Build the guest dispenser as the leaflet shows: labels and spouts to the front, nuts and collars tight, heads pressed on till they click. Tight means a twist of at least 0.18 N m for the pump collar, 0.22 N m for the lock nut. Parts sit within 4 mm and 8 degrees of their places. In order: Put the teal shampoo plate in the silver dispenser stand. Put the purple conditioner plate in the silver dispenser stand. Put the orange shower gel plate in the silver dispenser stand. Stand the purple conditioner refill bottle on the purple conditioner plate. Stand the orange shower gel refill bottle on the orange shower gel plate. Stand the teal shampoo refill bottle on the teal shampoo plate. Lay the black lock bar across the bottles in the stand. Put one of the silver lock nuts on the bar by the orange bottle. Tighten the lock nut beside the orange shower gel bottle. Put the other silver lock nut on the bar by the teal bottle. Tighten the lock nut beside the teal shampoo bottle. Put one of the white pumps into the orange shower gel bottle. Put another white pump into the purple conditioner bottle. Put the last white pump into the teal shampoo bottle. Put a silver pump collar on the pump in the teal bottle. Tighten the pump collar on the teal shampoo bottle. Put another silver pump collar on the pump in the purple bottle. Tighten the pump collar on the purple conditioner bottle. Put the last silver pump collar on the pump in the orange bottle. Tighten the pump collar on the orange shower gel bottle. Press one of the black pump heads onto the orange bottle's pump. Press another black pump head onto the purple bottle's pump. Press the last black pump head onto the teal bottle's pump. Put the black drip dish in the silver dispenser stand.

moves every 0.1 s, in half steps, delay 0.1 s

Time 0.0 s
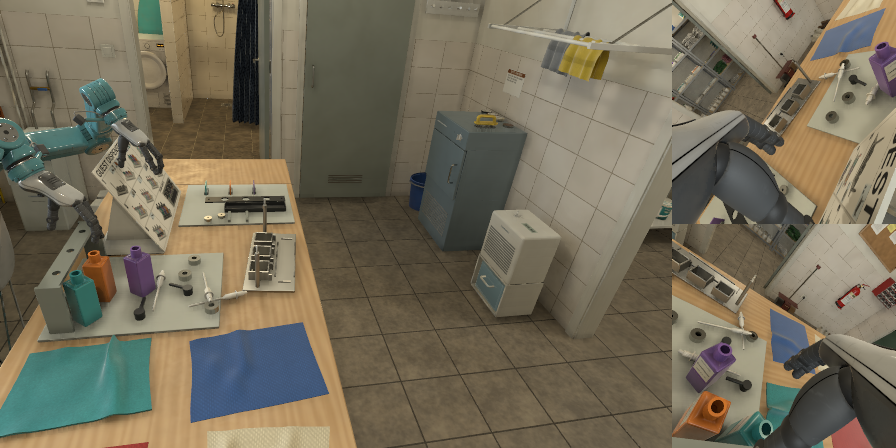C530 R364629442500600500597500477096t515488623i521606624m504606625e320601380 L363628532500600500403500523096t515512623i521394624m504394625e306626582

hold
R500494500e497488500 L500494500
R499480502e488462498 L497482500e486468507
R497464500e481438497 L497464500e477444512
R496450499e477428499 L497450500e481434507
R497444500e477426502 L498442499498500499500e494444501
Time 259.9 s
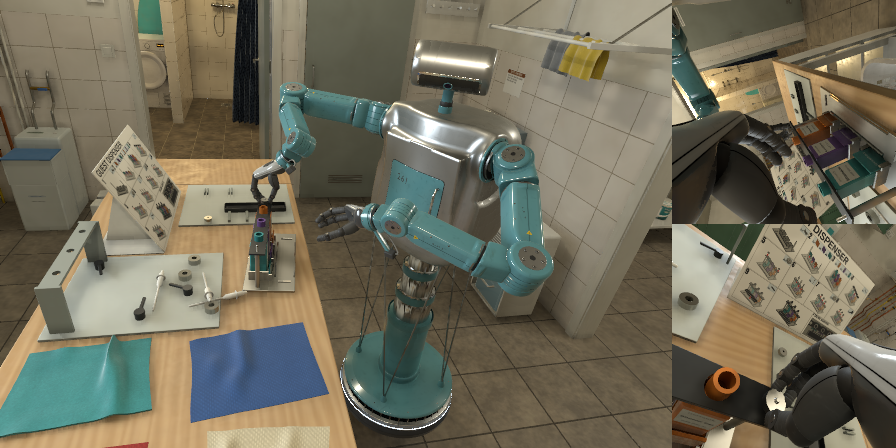C530 R455650539500600500404500528014t513532623i523563624m505559624e470587603 L500636473412547497504502400059t515490625i524416626m507416626e607622423

R497500497500518500500
Ri498484494m501493496
hold
Rt510529487m500494497
hold
hold
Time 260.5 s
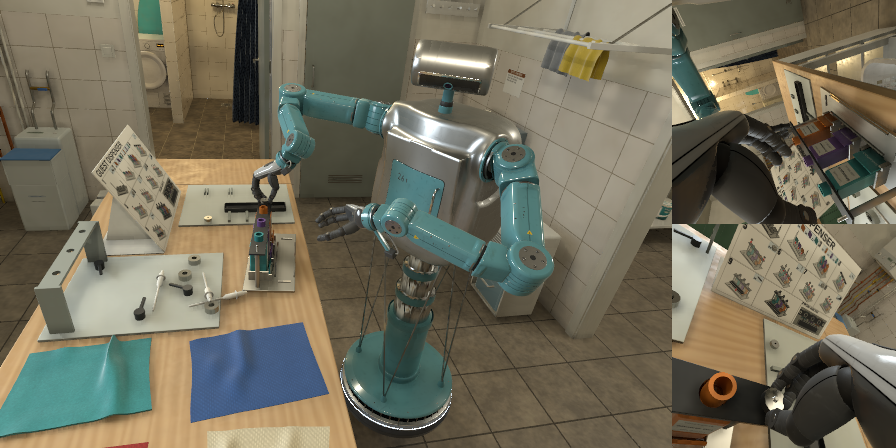C530 R455650539500600501407500538012t513533623i523564624m506555623e469587600 L500636473412547497504502400059t515490625i524416626m507416626e607622423

hold
hold
hold
Ri498483494m501495498
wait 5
Rt510529486i497482493
hold
hold
hold
hold
Rt510529486m500496498
Rt507520493i498488496m500497499
Rt502505499i499497499m500499500
Rt500499500i500501500m500501500
R495500493t500499500i500502500
Rt501499499i500502500m500503500
Rt501499499i500503500m500504500
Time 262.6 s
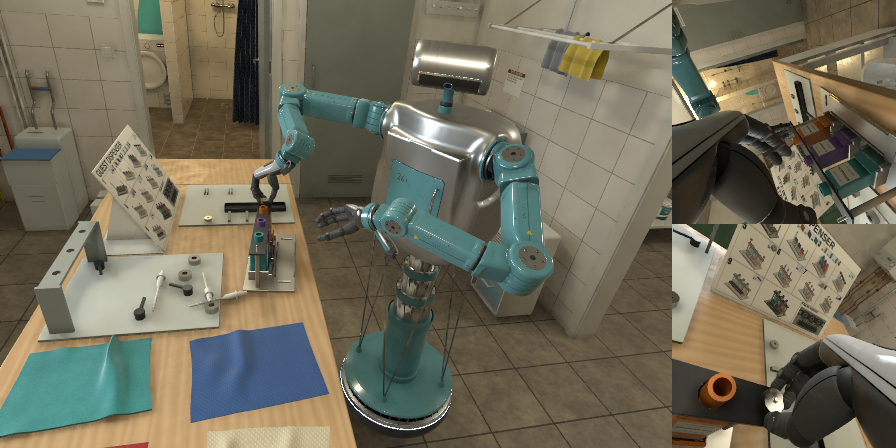C530 R455650539500600501408500538015t513530623i524565624m506556623e469587600 L500636473412547497504502400059t515490625i524416626m507416626e607622423

Rt502494500i500507500m500513501
Rt502492501i500507501m501516502
Rt503492502i500504501m501516502
Rt501497501i500500501m500506501
Rm500500501
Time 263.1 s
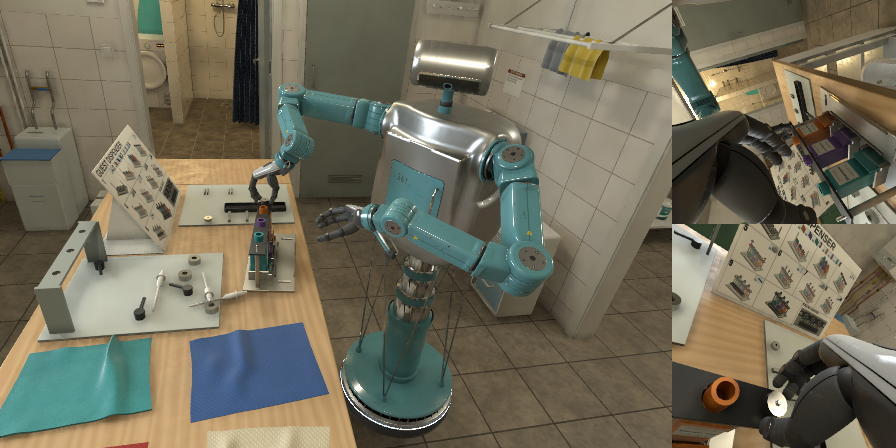C530 R454650538500600500407500538035t515522624i524573625m507572625e469587599 L500636473412547497504502400059t515490625i524416626m507416626e607622423

hold
hold
Rm500499500
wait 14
R500498500
R501496498500498500500
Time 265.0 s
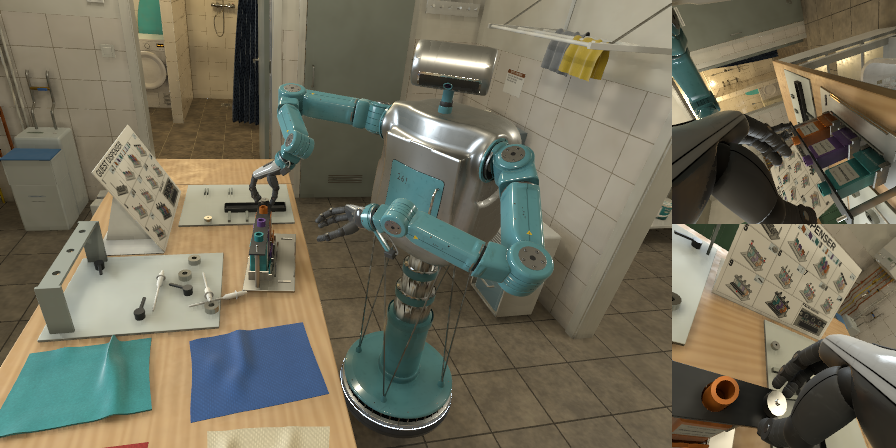C530 R454650539500600500407500538035t515522624i524571626m507571625e469587600 L500636473412547497504502400059t515490625i524416626m507416626e607622423

R501496498500486500500
R501498498500470500500
R500500500500452500500
R502500501500438500500e518498562
R502500501498430499500e526500569
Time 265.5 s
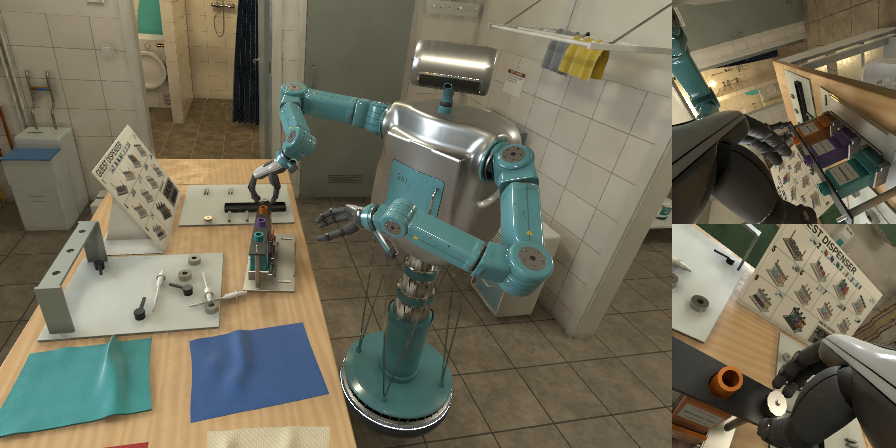C530 R455650538500600501401500512035t515522624i524571626m507571625e470587605 L500636473412547497504502400059t515490625i524416626m507416626e607622423

R500500500498428499500e529504571
R500502500499428502500e532508568
R500502500499432502500
R498500499498444499500
R499500502498458499500
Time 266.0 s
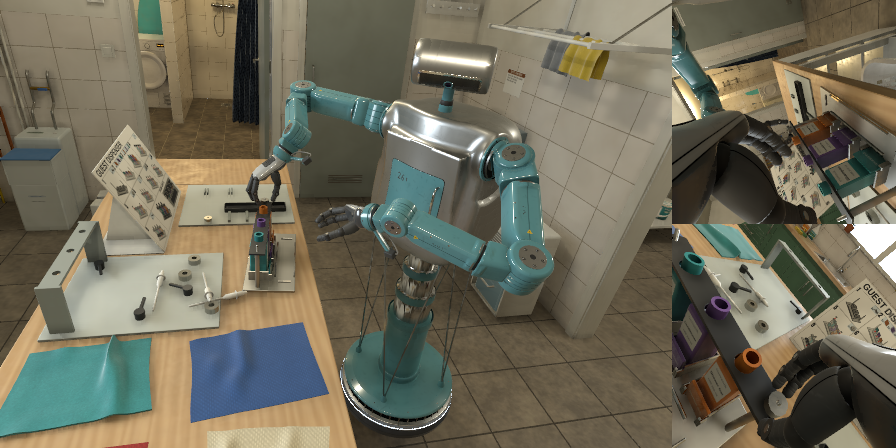C530 R455650538499600500413500451035t515522624i524571626m507571625e477588622 L500636473412547497504502400059t515490625i524416626m507416626e607621423

R500498500500478500500
R500500500500492500500
R498500499
hold
hold
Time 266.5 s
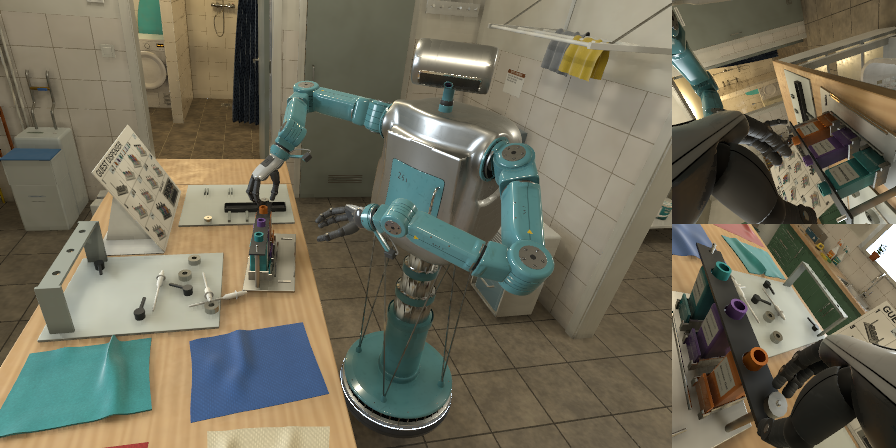C530 R455650538500600500421500439035t515522624i524571626m507571625e480589626 L500636473412547497504502400059t515490625i524416626m507416626e607621423

Rt500504500i500494500m500495500
hold
Ri500494500m500495500
Rt500504501i500494500m500494500
Ri500494500m500494500
Rt500504500i500496500m500494500
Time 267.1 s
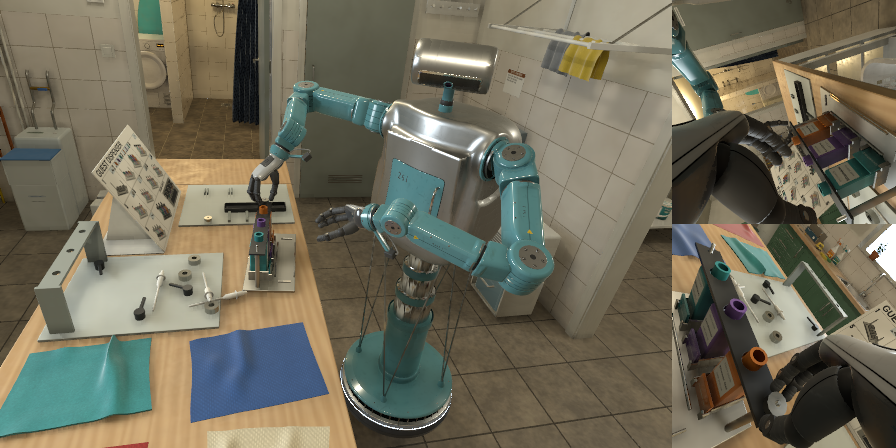C530 R455650538500600500421500439024t515526624i524565626m507565626e480589626 L500636473412547497504502400059t515490625i524416626m507416626e607621423

Rt500506499i500499499m500500499
Rt500508498i499494498m500496498
Rt502522493i498487496m499489495
Rt504533486i496480493m499482492
Rt504537483i496478492m499481491
hold
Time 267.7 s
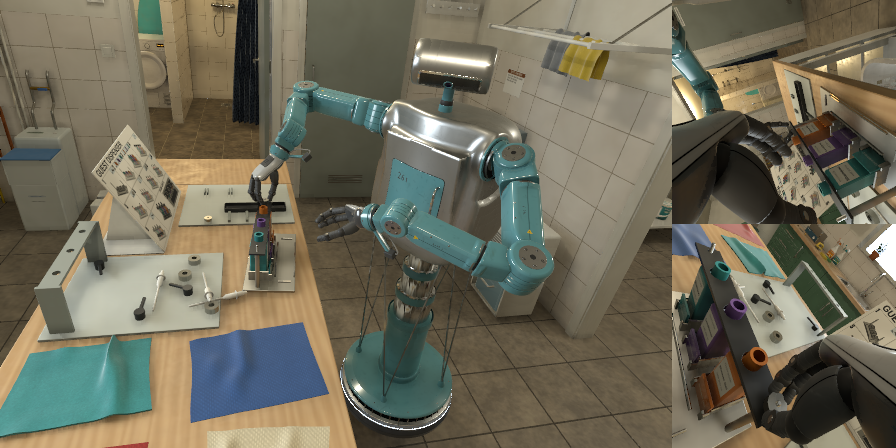C530 R455650538500600500421500439016t515531624i524561626m507562625e479589626 L500636473412547497504502400059t515490625i524416626m507416626e607621423

Rt505536483
Rm498481491
Ri494481492
hold
R503500500500500500500
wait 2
R503500500500506500500
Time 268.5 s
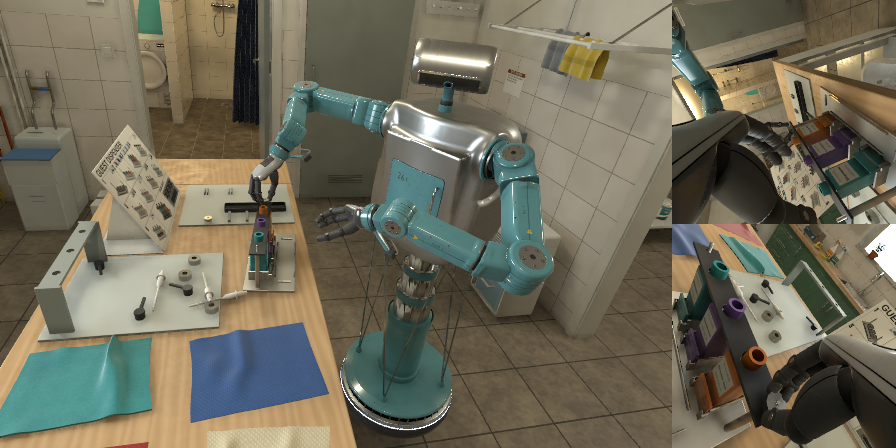C530 R454650538500600500421500439015t516531624i526560626m509562625e480589626 L500636473412547497504502400059t515490625i524416626m507416626e607621423

R504500498500512500500
R504500498500518500500
R503500500500524500500t507536482
R503500500500528500500
R503502500501528498500m495479490
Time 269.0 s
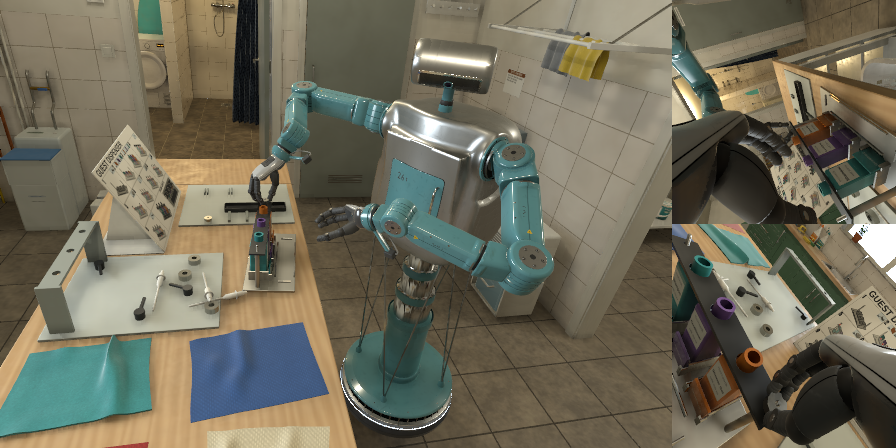C530 R455650538499600500412499452015t513531624i526560626m510563626e478589624 L500636473412547497504502400059t515490625i524416626m507416626e607621423

R502502501501524498500
R502500501500518500500t512535483m497478489
R499500502500510500500i494481491m504481490
Rt508533484i494481491m506486492
hold
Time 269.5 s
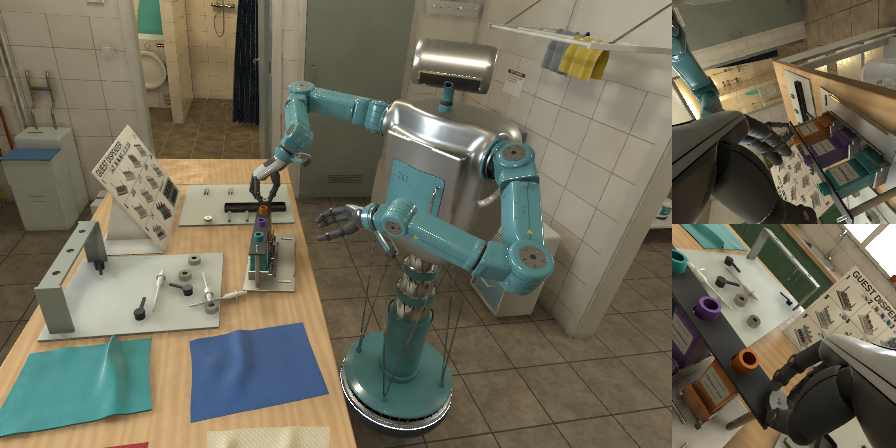C530 R455650539500600500406500466013t514533623i526563626m504558624e476589620 L500636473412547497504502400059t515490625i524416626m507416626e607621423

R504498493
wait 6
Rt504520493i498487496m499493497
Rt500502500i500499500m500499500
Rt500499500i500501500m500501500
Rt500499500i499502500m501501500
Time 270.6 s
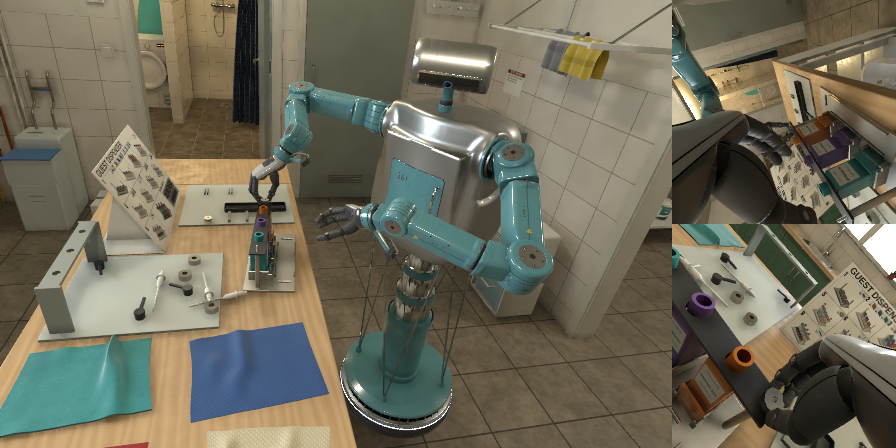C530 R454650539500600500405500467013t512532623i526564626m507558624e476589620 L500636473412547497504502400059t515490625i524416626m507416626e607621423

Rt500499499i499502499m501502499
Rt500498499i499502499m501502499
Rt502492500i499507499m500509500
Rt503489501i499508500m500512500
Ri500505500m499512500
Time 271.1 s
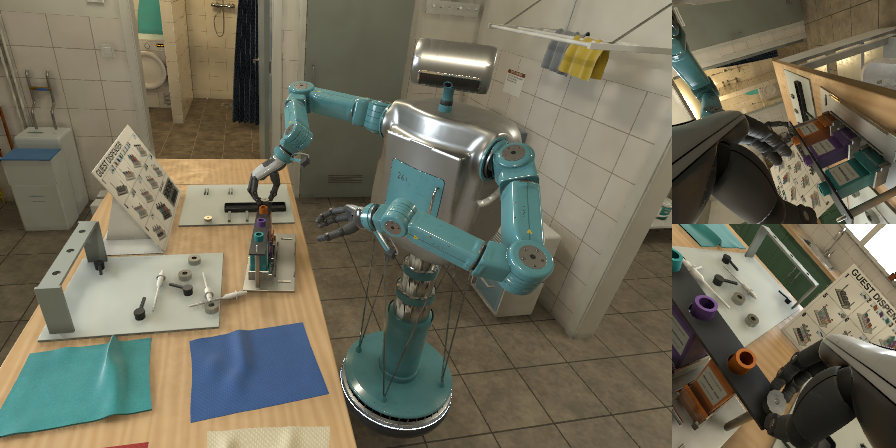C530 R455650538500600500406500467023t512528623i524568625m508564624e476589619 L500636473412547497504502400059t515490625i524416626m507416626e607621423

Rt502496501m499507501
Rm499501501
Rt500501500m500498501
Rt500501500m500498500
hold
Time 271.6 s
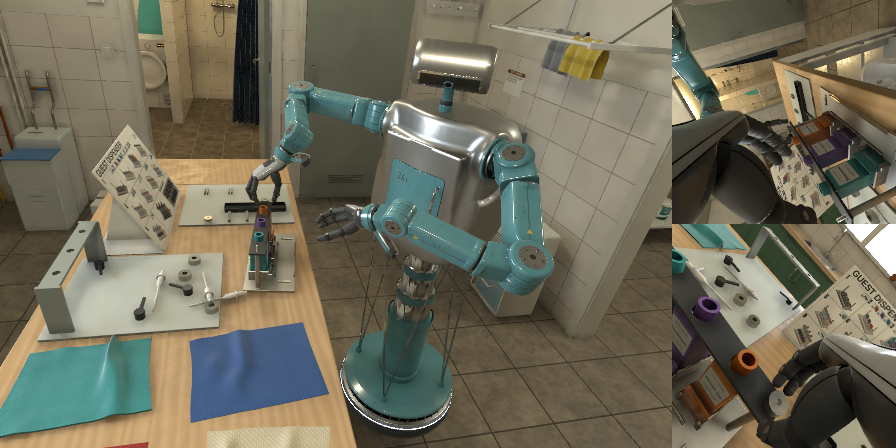C530 R455650538500600500406500466038t515520624i524573625m507574625e476589619 L500636473412547497504502400059t515490625i524416626m507416626e607621423

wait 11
R497500500t500503500i500496500m500497500
R496502499t500507499i499496499m500497499
R496502499t500501500i499498500m500498500
Rt500503500i500495500m500496500
Rt500502501i500497501
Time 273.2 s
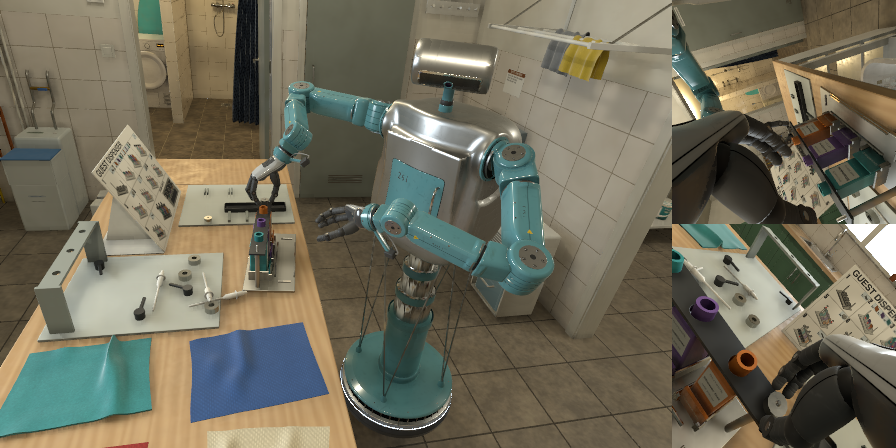C530 R454650538500600500406500466030t515525624i524569625m507570625e476589619 L500636473412547497504502400059t515490625i524416626m507416626e607621423

Ri500496500m500496500
Rt500504500i500495500m500496500
Rt500500499i500494500m500496501
Rt500500499i500495500m500496500
Rt500499500m500495500
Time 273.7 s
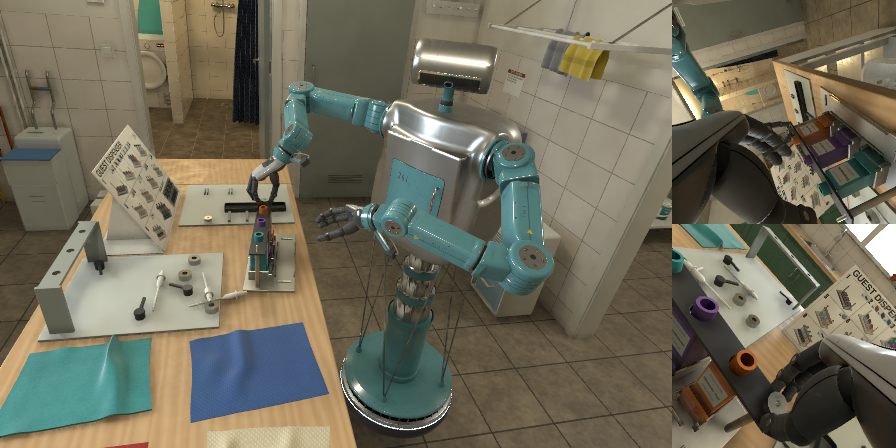C530 R454650538500600500406500466022t515527625i524563626m507565625e476589619 L500636473412547497504502400059t515490625i524416626m507416626e607621423

Ri500500499m500494500
hold
Rt501513497i499492498m499494497
Rt502526492i498486496m499489494
Rt504537484i497480493m499483490
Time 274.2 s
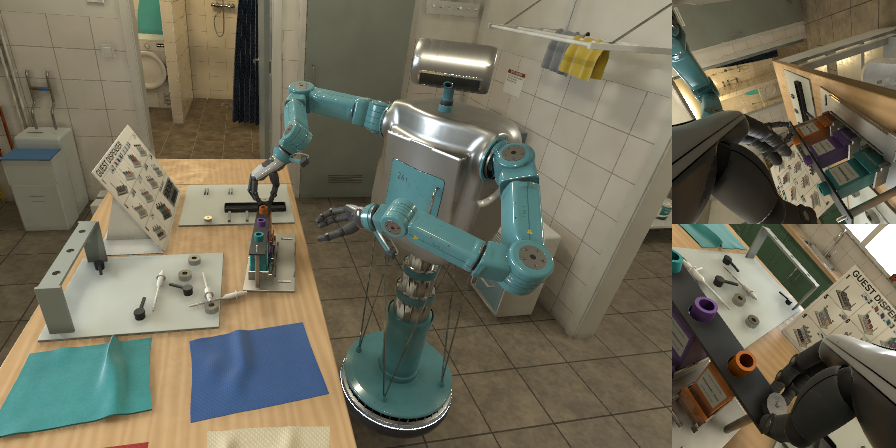C530 R454650538500600500406500466018t515527624i524561625m506560626e476589619 L500636473412547497504502400059t515490625i524416626m507416626e607621423

Rt504530489i497484494m499486493
Rt504524491i497487495m499489494
Rt506527490i496485494m498487493
Rt506526490m499488494
Rt507527490
Rt507531488i496483493m499486493
Rt508534485i495481492m499484492
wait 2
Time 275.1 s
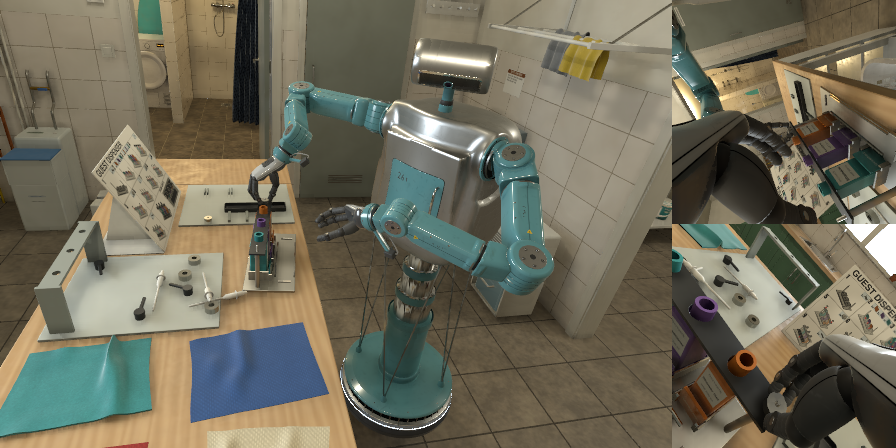C530 R454650538500600500406500466015t513529624i524560625m506559625e476589619 L500636473412547497504502400059t515490625i524416626m507416626e607621423

Rt509534485i498480491
hold
hold
hold
R501500498500508500500
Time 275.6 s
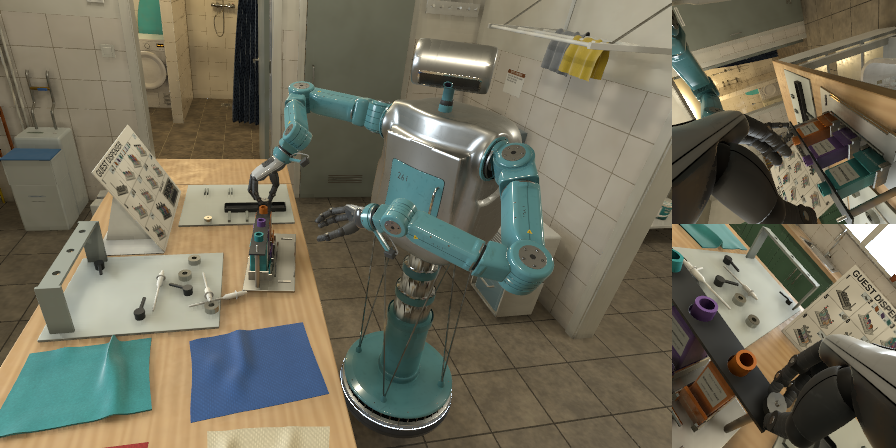C530 R454650538500600500406500466015t513530624i525560625m505559625e476589619 L500636473412547497504502400059t515490625i524416626m507416626e607621423

R501500498500516500500
hold
hold
Rt511534485i495480491m500485492
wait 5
R500500497500502500500
hold
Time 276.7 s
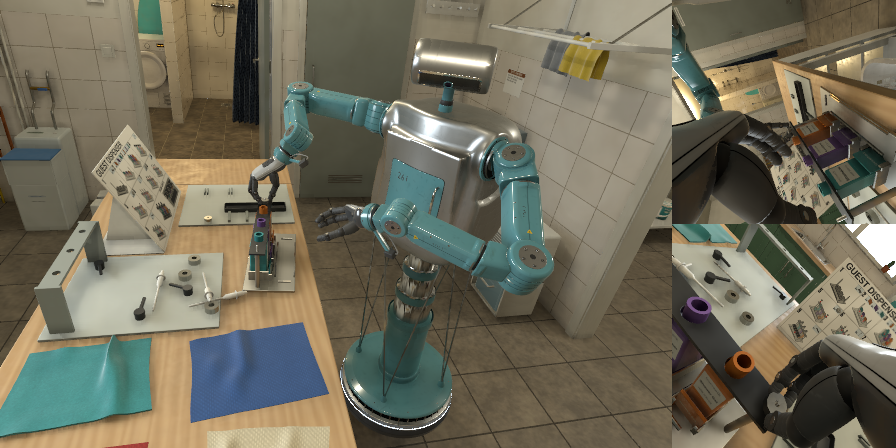C530 R454650538500600500404500473015t512530624i524560625m504559624e475589618 L500636473412547497504502400059t515490625i524416626m507416626e607621423

R501500498500504500500
R501500496500512500500e493494486
R501500496500514500500e491490482
Rt512534484i496479490m501486493
hold
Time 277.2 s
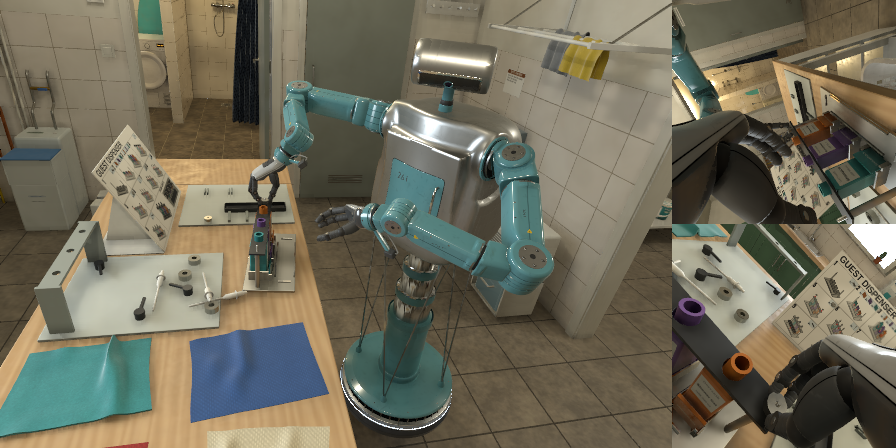C530 R454650538500600500402500479014t511530623i524559625m504559624e474588616 L500636473412547497504502400059t515490625i524416626m507416626e607621423

hold
hold
Rt513534485i494478490
hold
Rm501488494
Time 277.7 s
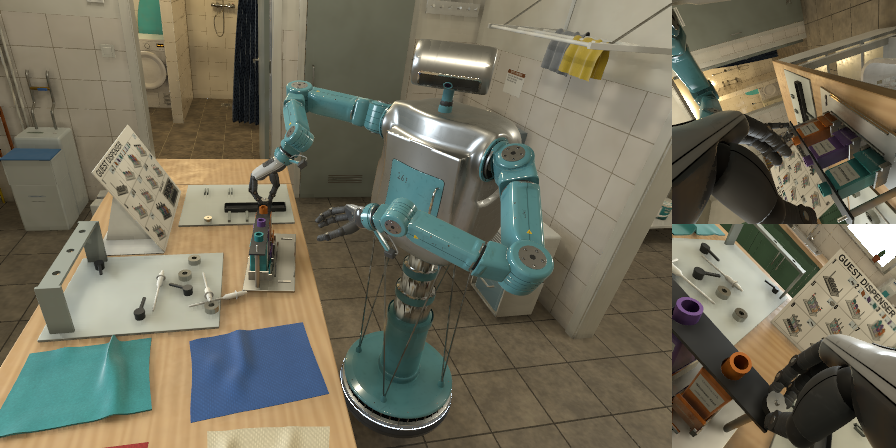C530 R454650538500600500402500480015t512530623i520562625m505557624e474587616 L500636473412547497504502400059t515490625i524416626m507416626e607622423

Ri504478491m501491495
Rm501494497
Rt509534484i503477490
R504500483498506499500t503533485i497479492m499494496
R504500483498512499500
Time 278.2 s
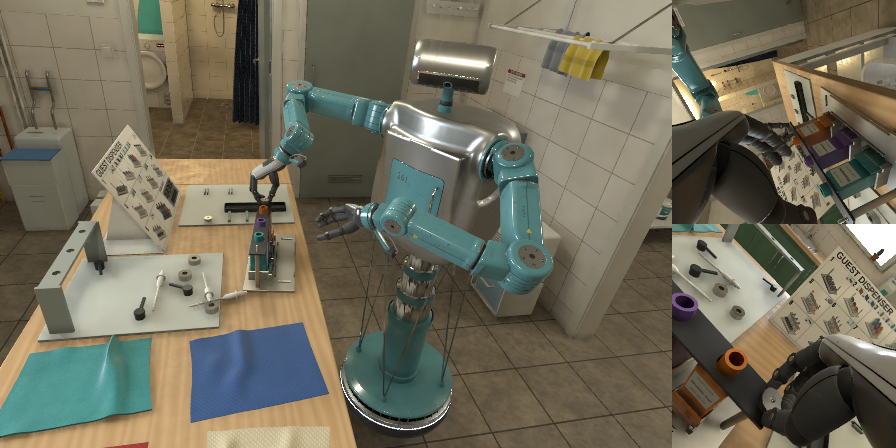C530 R454650540500600501402500481009t515531623i531560625m506551621e474587616 L500636474412547497504502400059t515490625i524416626m507416626e607622423

R504500483497510500500i489483493
R503500484
hold
Rt509529487i496479492
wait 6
Rt506519493i497486495m500496498
Rt502505499i499497499m500499500
Rt500499500i500501500m500501500
Rt500499500i500502500m500502500
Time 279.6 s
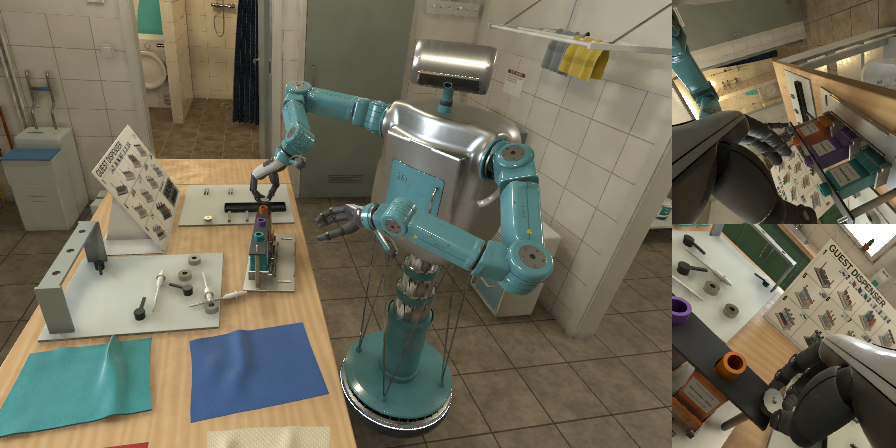C530 R454650540499600500401499488008t508534622i525563626m504551621e473587614 L500636474412547497504502400059t515490625i524416626m507416626e607622423

Rt501498500i500502500m500503500
Rt501498500i500503500m500503501
Rt502493501i499507500m500511503
Rt504489502i500511500m501520504
Rt505491501i499510499m502525504
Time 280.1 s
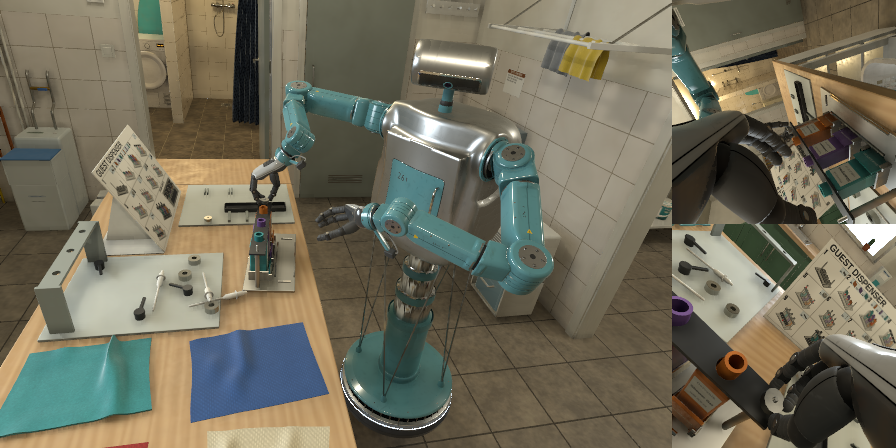C530 R454650539500600500401500488015t509530622i525566626m504553620e473587614 L500636474412547497504502400059t515490625i524416626m507416626e607622423

Rt504495501i499504499m502520502
Ri499499500m502505501
Rt502499501m501497501
Ri500498500m500494500
Rt501500500m500496500
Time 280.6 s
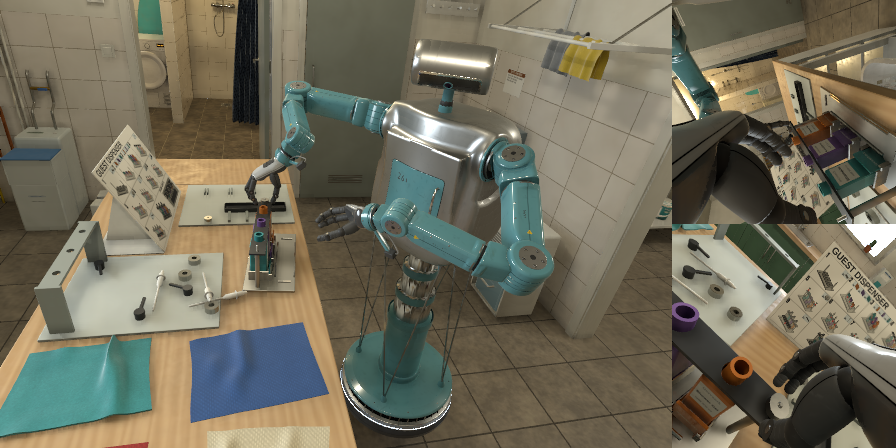C530 R454650538500600500401500487039t514521624i524574625m506576625e473587613 L500636473412547497504502400059t515490625i524416626m507416626e607622423

hold
hold
hold
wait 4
R500490500t500499500m500501500
R499478502t500498500i500502500m500502500
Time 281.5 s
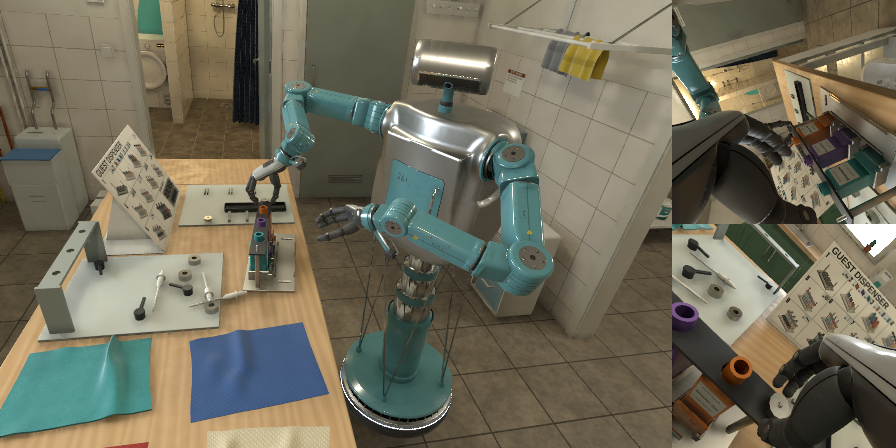C530 R454650538500600500401500487036t515521624i524572625m506572625e473587613 L500636473412547497504502400059t515490625i524416626m507416626e607622423

R497466500
R496462502
R479470509500492500500
R459482518501484498500
R436492527500476500500
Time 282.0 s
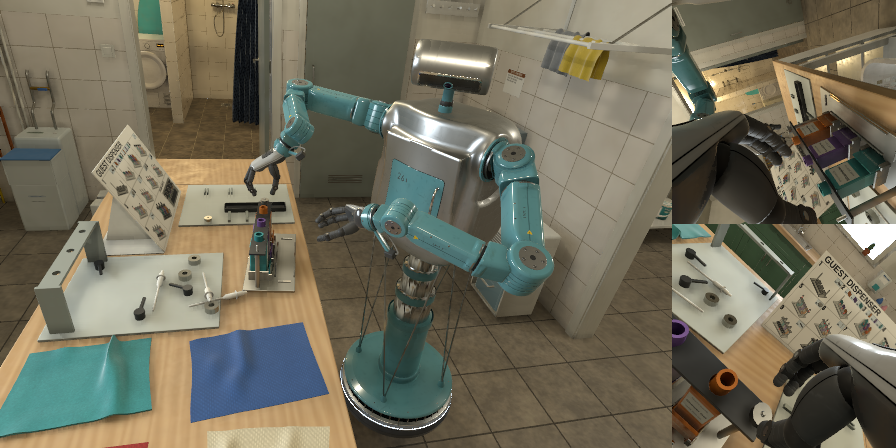C530 R453642538500600500401500485040t515520624i524574625m506574625e474585616 L500636473412547497504502400059t515490625i524416626m507416626e607622423

R421500533500470500500
R412506536500468500500
R411508538500466500500
R412516536499466502500
R415528533500466503500e502502504
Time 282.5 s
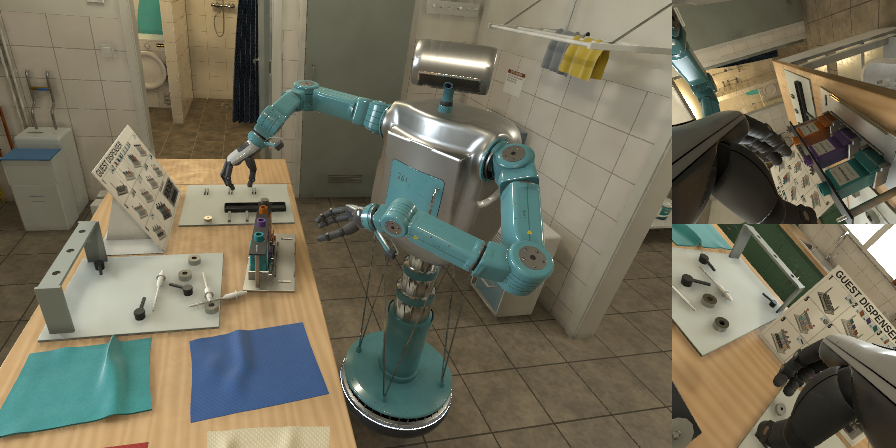C530 R432642547501600500409501459040t515520624i524574625m506574625e479588626 L500636473412547497504502400059t515490625i524416626m507416626e607622423

R423548527500466503500e493502489
R429562519499466502500
R437576515500468500500
R439578514502470501500
R449572512500472503500
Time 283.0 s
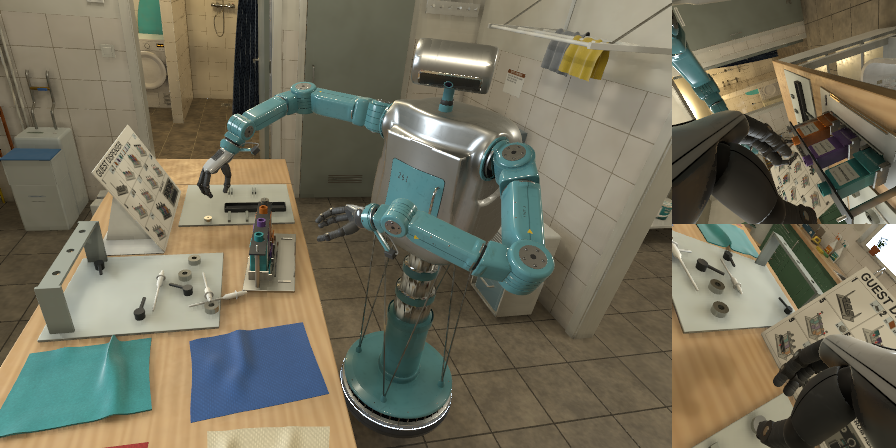C530 R412656553501600500425500434040t515519624i524574625m506574625e477590621 L500636473412547497504502400059t515490625i524416626m507416626e607621423

R460560508499478502500
R476550506500488500500
R490544502
R497536500
R499528502
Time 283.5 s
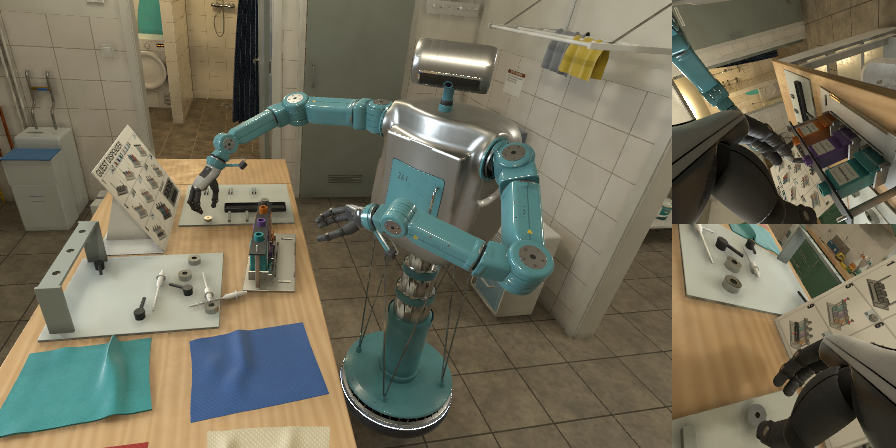C530 R403671555501600500436500423040t515519624i524574625m506574625e473598612 L500636473412547497504502400059t515490625i524416626m507416626e607621423

R500516500
hold
hold
hold
R500504500t500502500m500499500
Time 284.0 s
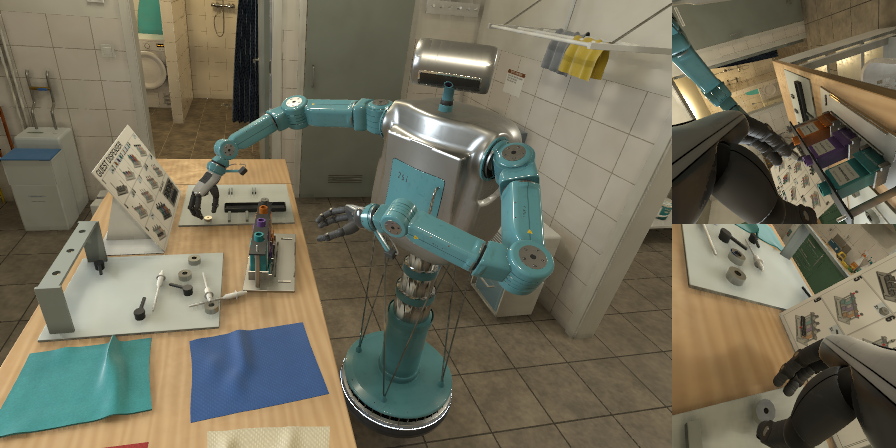C530 R403675555500600500436500423040t515519624i524574625m506574625e472600611 L500636473412547497504502400059t515490625i524416626m507416626e607621423

R502510501t501507499i499497500m500497499
R503514503t500502500i499500500m500499500
R503514503500498503500t501508499i499496500m500496499
R502514501t500499500i500499500m500499500
R502512501500500500500t500504500i500498500m500498500
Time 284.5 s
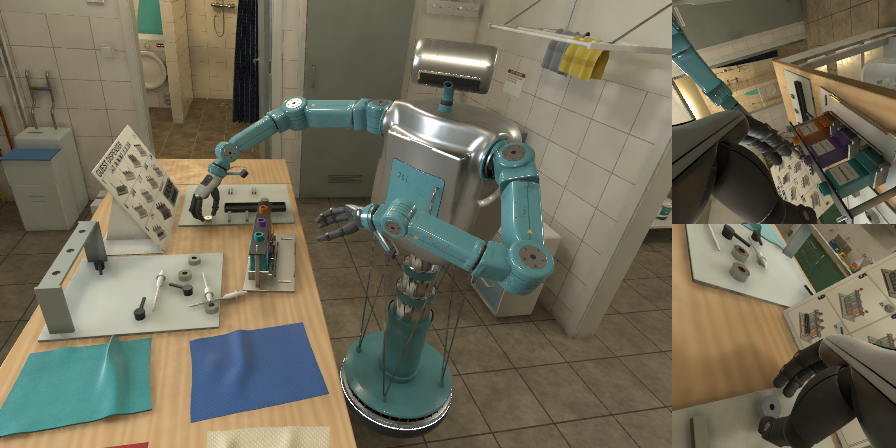C530 R404678555499600500437500423032t516525624i523572625m506571625e473601611 L500636473412547497504502400059t515490625i524416626m507416626e607621423

Rt501512498i500494499m500494499
Rt500501500i500499500m500499500
Rt499495501m500501501
Rt499490501i501503501
R500502500t499494501
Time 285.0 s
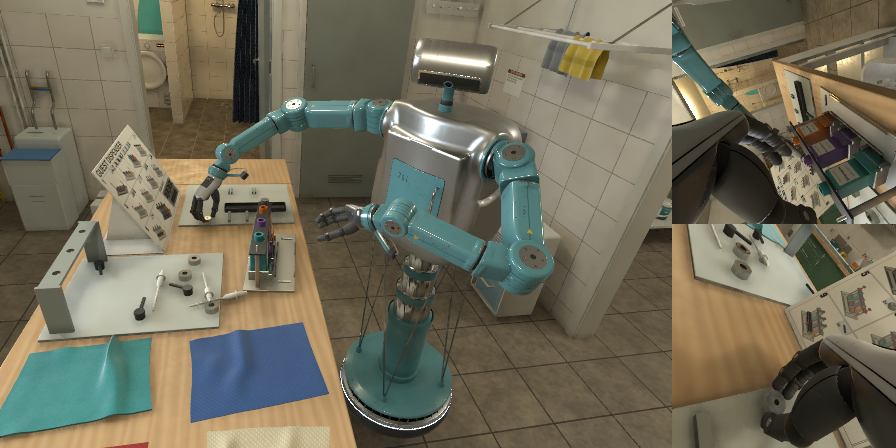C530 R404679556500600500437500423028t515526624i523570625m506570625e473602610 L500636473412547497504502400059t515490625i524416626m507416626e607621423

Rt500501500m500499500
Rt501509499i500497499m500496499
Rt500503500i500497500m500498500
Rt500507499i499495499m500497499
Rt501514496i499492498m500493497
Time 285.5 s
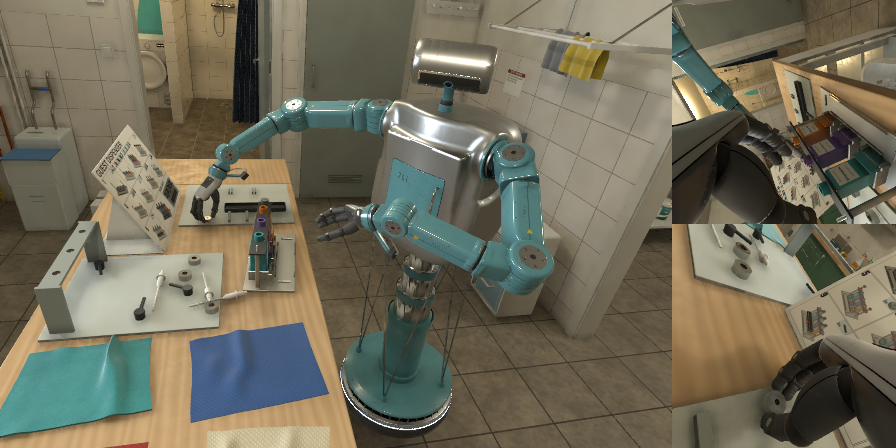C530 R404679556500600500437500423025t515528624i524569625m506568625e473602610 L500636473412547497504502400059t515490625i524416626m507416626e607621423

Rt500500501i500497500m500498500
Rt500505499i500497500m500497500
Rt501514495i499493498m500493498
Rt503526489i498488496m499488495
Rt503524490
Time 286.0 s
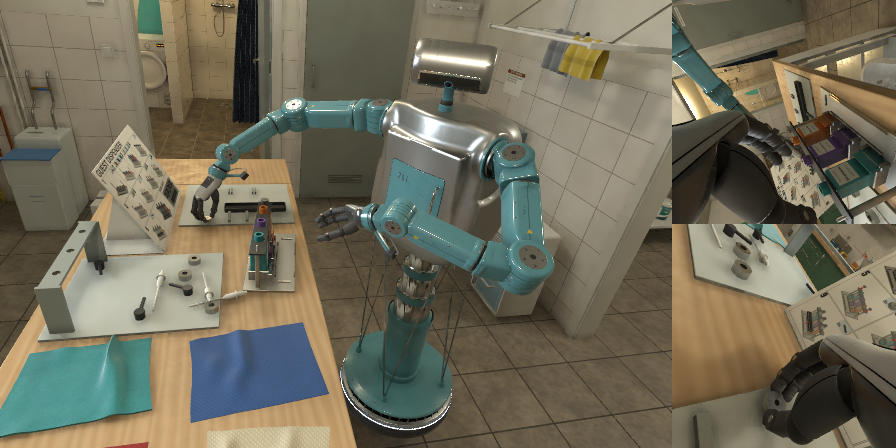C530 R404679555500600500437500423018t515533623i524565625m506565625e473602610 L500636473412547497504502400059t515490625i524416626m507416626e607621423

Ri498487496m499487495
Rt502521492m500487495
hold
Rt502519493i498488497m500488496
Rt501518494i498490497m500490496
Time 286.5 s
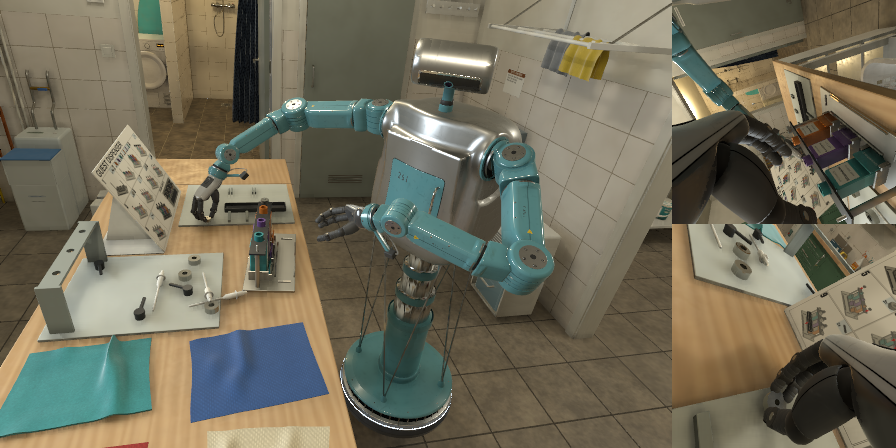C530 R404679556500600500437500423016t516534623i524564625m506565625e473602610 L500636473412547497504502400059t515490625i524416626m507416626e607621423

R500498500t501515496i499492498m500491497
R500492500t501512496i499493498m501493497
R500482500t500511497i499494499m501494498
R503470500t501507498m500496499e501476511
R507456498500498500500t501504499i500497500m500497500
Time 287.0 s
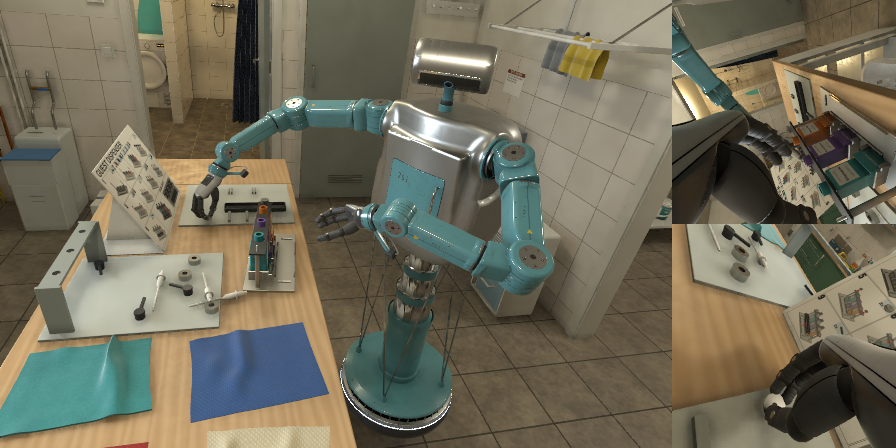C530 R404676556500600500437500423011t515536623i523562625m506562624e473601611 L500636473412547497504502400059t515490625i524416626m507416626e607621423

R515444489500494500500t501502500i500499500m500499500
R522436480500488500500t501500500
R532428472500482500500t500499500i500501500m500501500
R538422470500478500500t500499500
R540414468500478500500
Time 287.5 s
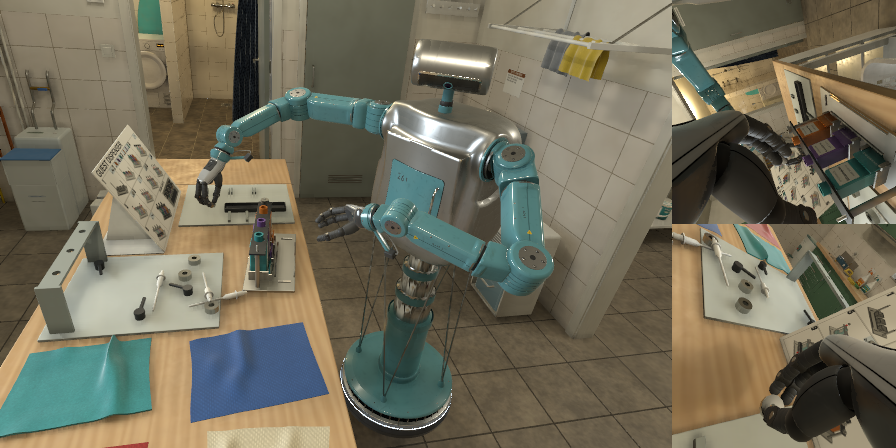C530 R410660551499600500445500417013t516534623i524562625m506562624e474594616 L500636473412547497504502400059t515490625i524416626m507416626e607622423

R541414464500478500500t500496501i500501500m500502501
R544422453500476497500e498474496
R549436442500474497500e493474484
R549456429500472500500
R548474420500470500500
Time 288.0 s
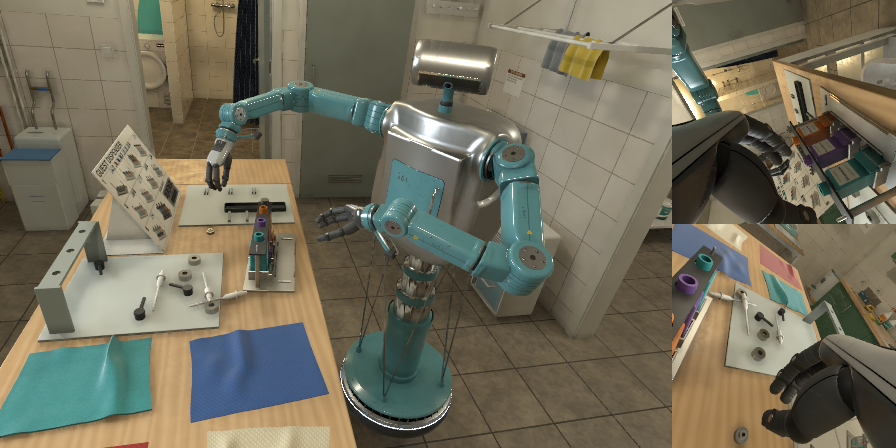C530 R421640539499600500464500407018t515531624i524563625m506564625e475587617 L500636473412547497504502400059t515490625i524416626m507416626e607622423

R548488415501470498500
R543492411500472500500
R542494413500472500500
R541492414498472499500e483492433
R543492414498472499500e485490427
